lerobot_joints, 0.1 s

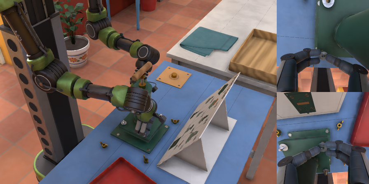R joints -11 13 82 39 -86 102, 536 -59 858, 0 0 -100, 0 -100 0, 11, tips 0 -15 129, 12 14 130, -12 14 131. L joints -14 -5 102 41 -85 105, 420 58 856, 0 -5 -100, 0 -100 5, 11, tips 0 15 129, 12 -13 131, -12 -13 131. Torso joints 710. Base. Camera 953 -738 1737, -43 64 -64, 84 55 -1
{"right_j1.pos": -11.4, "right_j2.pos": 12.5, "right_j3.pos": 81.8, "right_j4.pos": 38.9, "right_j5.pos": -85.8, "right_j6.pos": 101.6, "right_grip.pos": 9, "right_thumb_x.pos": 0.0, "right_thumb_y.pos": -14.9, "right_thumb_z.pos": 128.6, "right_index_x.pos": 11.5, "right_index_y.pos": 13.7, "right_index_z.pos": 130.0, "right_middle_x.pos": -11.5, "right_middle_y.pos": 13.6, "right_middle_z.pos": 130.6, "left_j1.pos": -13.7, "left_j2.pos": -5.3, "left_j3.pos": 101.8, "left_j4.pos": 41.3, "left_j5.pos": -85.4, "left_j6.pos": 104.6, "left_grip.pos": 9, "left_thumb_x.pos": 0.0, "left_thumb_y.pos": 15.1, "left_thumb_z.pos": 129.1, "left_index_x.pos": 11.5, "left_index_y.pos": -13.0, "left_index_z.pos": 130.7, "left_middle_x.pos": -11.5, "left_middle_y.pos": -13.3, "left_middle_z.pos": 130.8, "t1.pos": 710.2, "forward.pos": 0.0, "left.pos": 0.0, "turn_left.pos": 0.0}

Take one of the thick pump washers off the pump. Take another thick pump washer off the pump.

{"right_j1.pos": -8.8, "right_j2.pos": 12.1, "right_j3.pos": 83.7, "right_j4.pos": 39.6, "right_j5.pos": -88.9, "right_j6.pos": 100.8, "right_grip.pos": 0, "right_thumb_x.pos": 0.0, "right_thumb_y.pos": -10.7, "right_thumb_z.pos": 126.3, "right_index_x.pos": 11.5, "right_index_y.pos": 11.0, "right_index_z.pos": 128.4, "right_middle_x.pos": -11.5, "right_middle_y.pos": 10.5, "right_middle_z.pos": 128.9, "left_j1.pos": -12.8, "left_j2.pos": -5.9, "left_j3.pos": 104.6, "left_j4.pos": 41.3, "left_j5.pos": -89.6, "left_j6.pos": 103.1, "left_grip.pos": 0, "left_thumb_x.pos": 0.0, "left_thumb_y.pos": 10.0, "left_thumb_z.pos": 126.3, "left_index_x.pos": 11.5, "left_index_y.pos": -8.7, "left_index_z.pos": 128.7, "left_middle_x.pos": -11.5, "left_middle_y.pos": -9.0, "left_middle_z.pos": 128.4, "t1.pos": 710.2, "forward.pos": 0.1, "left.pos": -0.2, "turn_left.pos": 0.0}
